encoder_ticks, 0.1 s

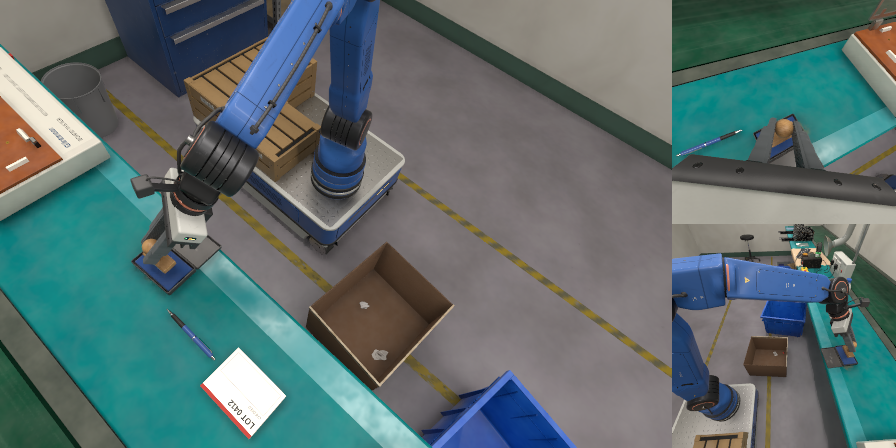R joints 74 10 96 -33 52 63, 359 -810 88, -31 -50 -81, -85 52 0, 29. Camera 768 -865 750, -25 45 -86, 75 65 12
2891,2162,3144,1670,2644,2764,29

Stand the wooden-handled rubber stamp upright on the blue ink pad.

2891,2163,3160,1662,2629,2775,20
